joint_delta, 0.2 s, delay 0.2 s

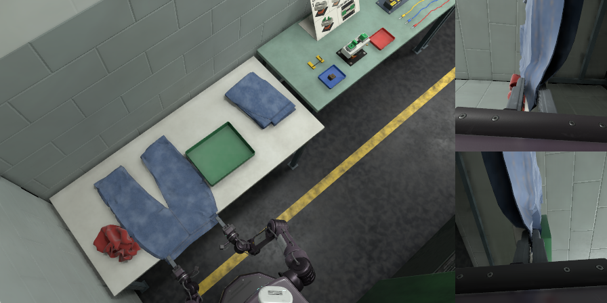R joints 52 19 -138 66 81 -55 -19, 566 -138 4, 100 -1 -7, 7 0 100, 3. L joints 41 35 -115 72 73 -31 -24, 568 212 3, 100 -1 -7, -7 0 -100, 19. Torso joints 753. Base. Camera 211 113 2206, 27 -24 -93, -64 -77 1

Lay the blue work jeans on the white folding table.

R500500500499500500500497 L500498501499499499499515 B500500500
